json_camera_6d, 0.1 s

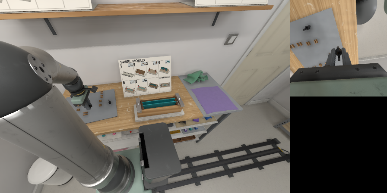R -337 59 618, 0 67 75, 8 74 -66, 17. Base. Head -100 48. Camera 1525, 0 -67 -74
{"arm": {"position": [-0.337, 0.059, 0.618], "rotation": [0.997, -0.055, 0.055, 0.078, 0.743, -0.665], "gripper": 0.017}, "base": [0.000, 0.000, 0.000], "head": [-1.745, 0.838]}

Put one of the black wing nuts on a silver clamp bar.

{"arm": {"position": [-0.295, 0.046, 0.616], "rotation": [0.997, -0.055, 0.052, 0.075, 0.740, -0.668], "gripper": 0.000}, "base": [0.000, 0.000, 0.000], "head": [-1.744, 0.838]}
